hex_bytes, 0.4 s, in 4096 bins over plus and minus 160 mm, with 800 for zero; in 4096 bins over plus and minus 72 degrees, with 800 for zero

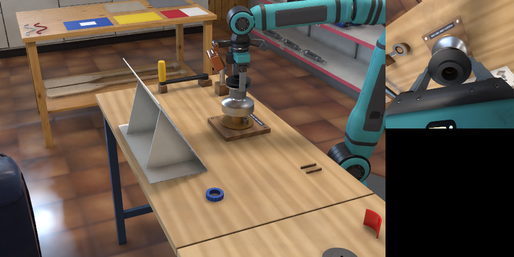R 153 647 1571, 0 100 0, 16 0 -99, 88. Camera 1648, -1 47 88, 100 2 0

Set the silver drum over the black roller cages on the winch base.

8037FA886800800800499
